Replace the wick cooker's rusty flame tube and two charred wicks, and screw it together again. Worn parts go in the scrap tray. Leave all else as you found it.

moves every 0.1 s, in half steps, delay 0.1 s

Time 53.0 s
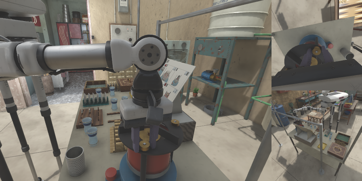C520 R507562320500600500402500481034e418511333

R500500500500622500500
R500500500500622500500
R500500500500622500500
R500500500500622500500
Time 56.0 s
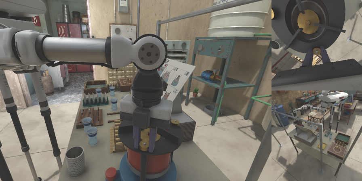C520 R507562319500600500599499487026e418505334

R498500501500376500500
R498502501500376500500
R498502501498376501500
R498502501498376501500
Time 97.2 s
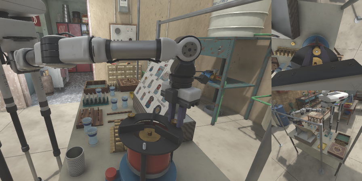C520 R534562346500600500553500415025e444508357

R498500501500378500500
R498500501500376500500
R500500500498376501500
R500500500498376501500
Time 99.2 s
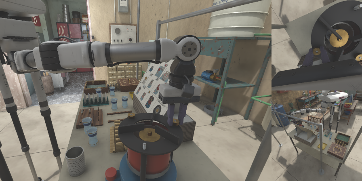C520 R534561345501600500406500467024e444511356

R498500505501376502500
R498500505501386502514
R497500503500428500510
R497500503500472500500
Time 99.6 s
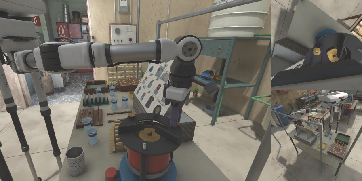C520 R534561345500600500455500411024e444511356

hold
hold
hold
R500500500501510502500
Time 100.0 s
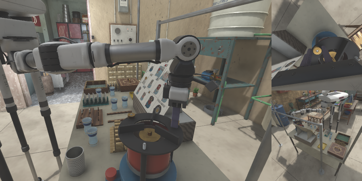C520 R534561346501600500467500406034e444511355

R500500500501550502500
R500500500500594500500
R499500498500618500500
R499500498500622500500
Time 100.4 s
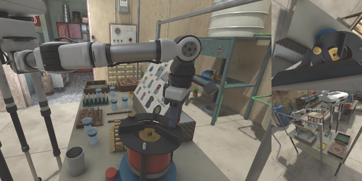C520 R534561346500600500428500430034e444511356

R502500499500622500500
R500500500500622500500
R500500500500622500500
R500500500500622500500
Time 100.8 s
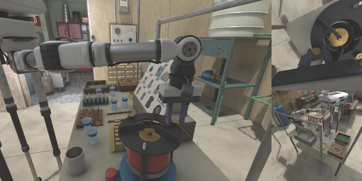C520 R534561346500600500400500502034e444511356

R501500502500622500500
R501500502500622500500
R500500500500622500500
R500500500500622500500
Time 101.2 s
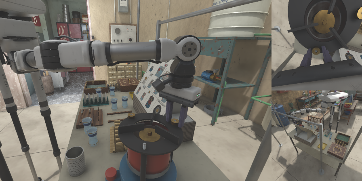C520 R534561346500600500439500579034e444510356

R500500500500622500500
R500500500500622500500
R500500500500622500500
R499500498500622500500
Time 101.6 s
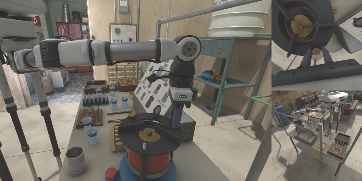C520 R534561346500600500524500597034e444510356

R499500498500622500500
R500500500500622500500
R501500502500622500500
R501500502500622500500
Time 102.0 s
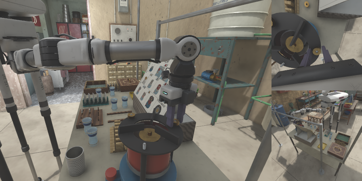C520 R534561345500600500591500542034e444509356

R500500500500622500500
R500500500500622500500
R500500500500622500500
R500500500500614500466
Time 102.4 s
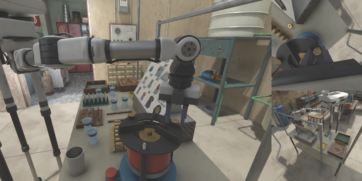C520 R534561346500600500589499455034e444508356

R500500500500572500500
R500500500500528500500
hold
hold
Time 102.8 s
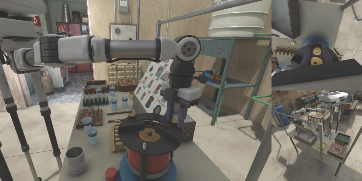C520 R534561346500600499553499415034e444507356

hold
hold
hold
R498500501501450502500
R498500501501400502500
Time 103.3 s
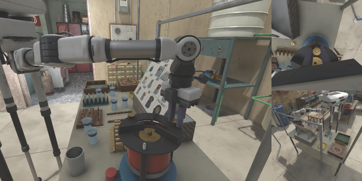C520 R534561345501600499553499415025e444507356

R498500501501378502500
R498500501500376500500
R498500501500376500500
R498498501501378502500
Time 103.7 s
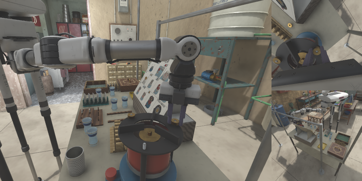C520 R534561345500600500599500490024e444508356

R500498500500378500500
R500498500500378500500
R500498500500378500500
R500498500500378500500
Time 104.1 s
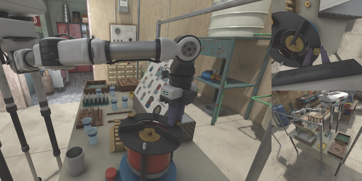C520 R534561345500600500578500563024e444509356

R501498502500378500500
R501498502500378500500
R501500502500378500500
R501500502500378500500
